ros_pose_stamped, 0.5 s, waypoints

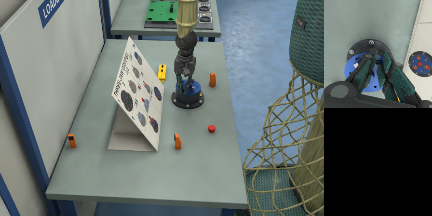R 559 -162 90, 0 0 -100, 92 -39 0, 15. Base. Camera 821 990 944, -11 -77 -63, -99 15 0
pose: {position: {x: 0.5595, y: -0.1617, z: 0.0900}, orientation: {x: 0.835, y: 0.551, z: 0.001, w: 0.002}}
gripper: {position: 0.0151}
base: {forward: 0.0000, left: 0.0000, turn_left: 0.000}

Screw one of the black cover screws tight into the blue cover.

pose: {position: {x: 0.5545, y: -0.1545, z: 0.0885}, orientation: {x: 0.645, y: 0.764, z: -0.002, w: 0.002}}
gripper: {position: 0.0000}
